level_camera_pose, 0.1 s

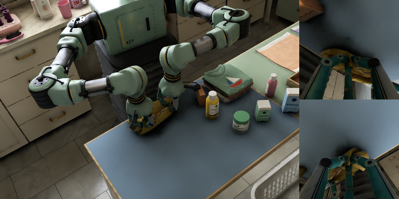R -120 806 702, 3 99 12, -76 -6 65, 5, tips 0 -12 146, 6 5 145, -11 5 145. L -22 816 786, -12 99 3, 32 6 -94, 6, tips 0 13 145, 10 -3 143, -7 -7 143. Base. Camera 1704, -9 70 71, 99 12 0
R470702426503599512424494565005t500500500i500500500m500500500 L495704447488599503532506406006t500500500i500500500m500500500 B500500500

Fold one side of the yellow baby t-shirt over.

R472706423503599512424494565000t500508496i494495496m510495495 L496707444488599502532506406000t500484491i481507489m515512488
